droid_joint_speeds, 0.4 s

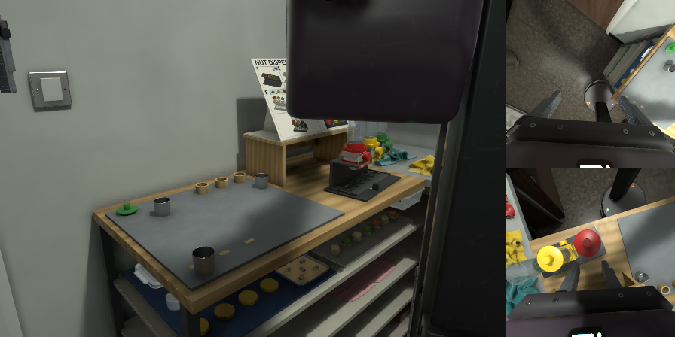R joints 25 129 -66 93 -70 38 -75, 125 -638 296, -19 16 -97, 64 77 0, 41. L joints 127 34 -119 91 -84 30 141, 520 202 387, 0 0 -100, 0 -100 0, 110. Torso joints 868. Base. Camera 27 487 411, 33 -90 -30, -94 -34 -1

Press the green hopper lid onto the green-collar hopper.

[0.17, -0.35, 0.31, 0.29, 0.01, -0.18, 1.55, 0.63, 0.00, 0.00, 0.00, 0.01, 0.00, 0.00, 0.00, 0.00, 0.000, 0.000, 0.000, 0.000]
